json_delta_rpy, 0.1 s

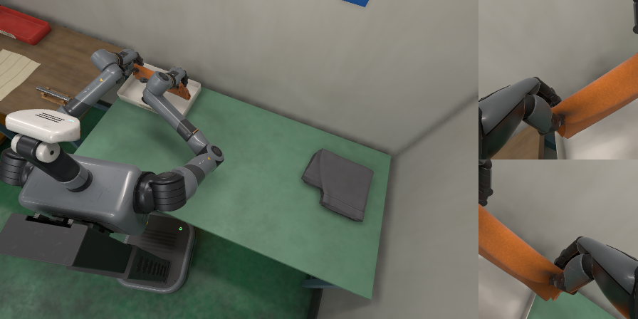R 663 -73 207, 25 -5 -97, 94 -21 25, 9, tips 19 32 124, 24 57 126, 6 57 126, -13 50 121. L 716 138 205, 24 -5 -97, -95 20 -24, 10, tips 17 -37 122, 25 -62 125, 6 -63 126, -13 -56 122. Base. Camera -143 -412 1162, 44 0 -90, 15 -99 8

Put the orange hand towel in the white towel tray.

{"right": {"grip": 0.00}, "left": {"grip": 0.00}}
